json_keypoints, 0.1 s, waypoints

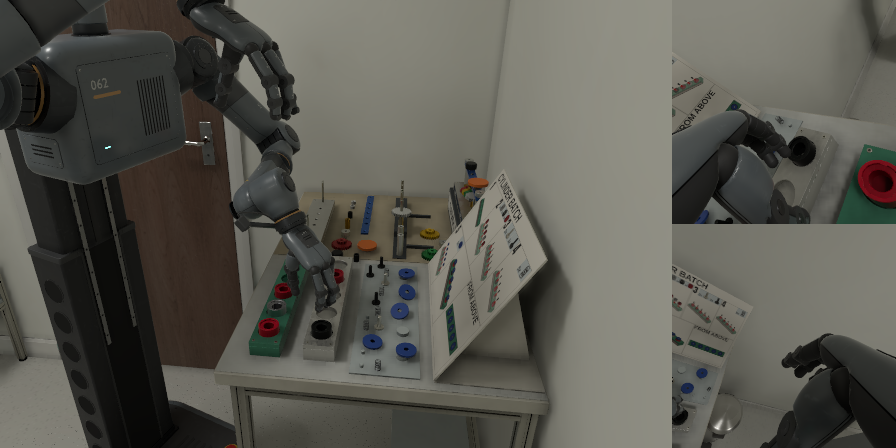R 469 -84 489, 0 0 -100, 100 0 0, 96, tips 17 -13 122, 29 106 123, 6 107 125, -18 107 121. L 474 44 83, -1 -1 -100, -97 24 1, 56, tips 17 -11 124, 27 -83 124, 6 -83 124, -13 -41 66. Base. Camera 907 -680 645, -41 80 -43, 89 46 0
{"right": {"points": [468.7, -84.2, 608.6, 410.7, -84.4, 488.6, 526.7, -84.4, 488.6], "thumb": [16.8, -12.7, 121.9], "index": [29.1, 106.0, 123.5], "middle": [5.6, 107.0, 124.6], "ring": [-18.0, 106.8, 121.1]}, "left": {"points": [474.4, 44.9, 203.4, 436.6, 53.5, 83.6, 510.4, 35.1, 83.2], "thumb": [16.8, -10.6, 123.7], "index": [26.9, -83.4, 124.3], "middle": [5.6, -82.9, 124.4], "ring": [-13.1, -40.5, 66.2]}, "base": [0.0, 0.0, 0.000]}

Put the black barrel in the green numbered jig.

{"right": {"points": [468.3, -83.2, 608.9, 410.3, -83.2, 488.9, 526.3, -83.2, 488.9]}, "left": {"points": [506.4, 25.1, 203.0, 468.7, 33.9, 83.3, 542.1, 15.4, 82.7], "thumb": [16.9, -11.5, 123.7], "index": [27.2, -83.4, 124.3], "middle": [5.6, -82.3, 125.0], "ring": [-13.2, -40.5, 66.2]}, "base": [-0.2, 0.0, 0.000]}
